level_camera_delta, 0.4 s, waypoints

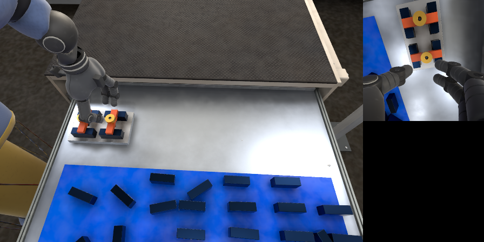R -245 522 350, 1 100 0, 30 0 95, 41, tips 0 -33 176, 15 31 178, -15 31 178. Base. Camera 670, -2 86 50, 100 3 0

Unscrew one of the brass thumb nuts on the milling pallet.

R490541510500503500501t500501500i500499500m500499500 B500500500
